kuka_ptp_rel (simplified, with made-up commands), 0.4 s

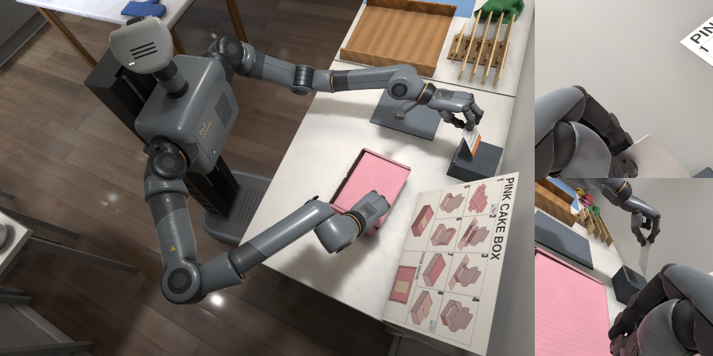R joints 58 71 -58 109 95 -31 -11, 626 -105 943, 19 29 -94, 53 78 34, 0, tips 17 42 123, 24 51 124, 6 49 123, -14 43 57. L joints 44 24 0 63 -136 28 160, 832 190 992, 68 -14 -72, -70 15 -69, 0, tips 17 -41 122, 24 -53 124, 6 -54 123, -14 -43 57. Torso joints 581. Base. Camera 563 -433 1768, -28 37 -89, 93 32 -17

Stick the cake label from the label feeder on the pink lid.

R: PTP_REL {A1 0.01, A2 0.01, A3 0.00, A4 0.06, A5 -0.10, A6 -0.01, A7 0.11}
R: GRIP(0.2)
L: PTP_REL {A1 -2.18, A2 -0.09, A3 -0.82, A4 1.43, A5 3.93, A6 -4.10, A7 -3.06}
